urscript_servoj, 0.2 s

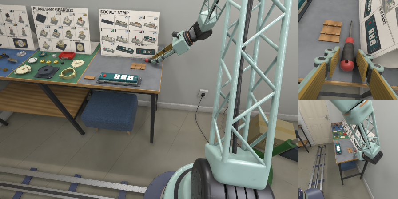R joints 27 44 105 -113 -56 -142, 831 -123 31, 36 68 -64, 89 -46 0, 46. Torso joints 18. Base. Camera 53 186 590, 61 -20 -77, -32 -95 0
servoj([0.4772, 0.7698, 1.8307, -1.9732, -0.9819, -2.4797])
rq_move(189)
set_torso([0.018])
set_base([0.000, 0.000, 0.0000])

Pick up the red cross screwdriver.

rq_move(247)
set_base([0.000, 0.000, -0.0001])
